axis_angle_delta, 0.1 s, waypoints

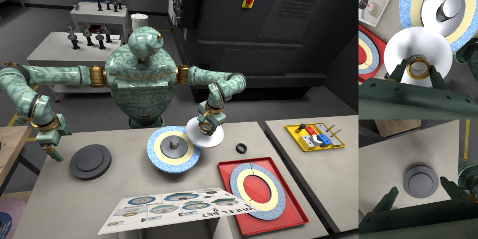R 506 -328 158, 0 -1 -100, -100 5 0, 110. L 519 254 187, -2 0 -100, -91 -41 2, 58. Base. Camera 928 -13 731, -64 21 -74, 21 97 10

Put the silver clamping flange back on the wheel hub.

right position: -0.1 0.0 0.0; rotation: 0.99 0.08 -0.08 0.7; gripper: 11.0
left position: 1.3 -12.4 2.4; rotation: 0.00 -0.19 -0.98 1.2; gripper: 4.8
base: 0.0 0.0 0.0
